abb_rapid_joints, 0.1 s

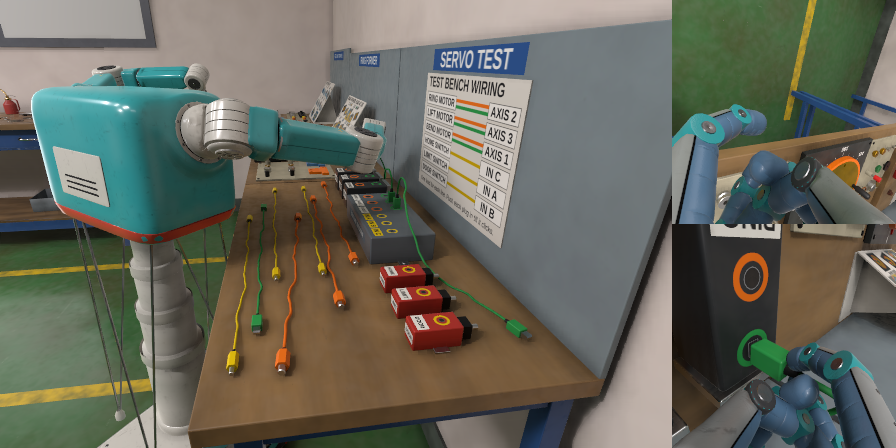R joints 66 44 -52 62 84 -40 23, 722 -216 928, 64 46 -61, 75 -21 63, 0, tips 0 26 79, 12 0 123, 0 13 123, 15 0 93. L joints 85 71 -68 115 70 -107 -22, 483 360 1030, 33 47 -82, -25 88 41, 0, tips 0 -26 78, 25 0 123, 0 -25 124, 15 0 92. Torso joints 403. Base. Camera -492 -868 1256, 78 49 -39, 54 -84 0
T_ROB_R: MoveAbsJ [66.1,43.5,-52.4,61.5,84.1,-40.1,23.4], vmax, fine, tool0;
T_ROB_R: g_MoveTo 0.0;
T_ROB_R: Set_thumb [0.0,25.5,78.8];
T_ROB_R: Set_index [11.8,0.0,123.4];
T_ROB_R: Set_middle [0.0,13.0,123.2];
T_ROB_R: Set_ring [14.6,0.0,92.6];
T_ROB_L: MoveAbsJ [85.1,70.5,-67.7,115.1,69.5,-107.3,-22.0], vmax, fine, tool0;
T_ROB_L: g_MoveTo 0.0;
T_ROB_L: Set_thumb [0.0,-25.9,78.5];
T_ROB_L: Set_index [25.1,0.0,123.1];
T_ROB_L: Set_middle [0.0,-24.6,123.7];
T_ROB_L: Set_ring [14.6,0.0,92.5];
Set_torso [403.3];
Set_base [0.0,0.0,0.0];

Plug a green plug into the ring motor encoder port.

T_ROB_R: MoveAbsJ [65.8,42.8,-52.8,60.3,84.1,-40.2,22.6], vmax, fine, tool0;
T_ROB_R: Set_thumb [0.0,22.9,84.4];
T_ROB_R: Set_index [0.8,0.0,118.1];
T_ROB_R: Set_middle [0.0,1.4,117.7];
T_ROB_R: Set_ring [18.8,0.0,83.3];
T_ROB_L: MoveAbsJ [85.2,70.3,-67.8,114.8,69.5,-107.4,-22.2], vmax, fine, tool0;
T_ROB_L: Set_thumb [0.0,-23.4,84.6];
T_ROB_L: Set_index [25.2,0.0,123.4];
T_ROB_L: Set_middle [0.0,-24.4,123.8];
T_ROB_L: Set_ring [17.8,0.0,83.8];
Set_base [0.2,0.0,0.0];
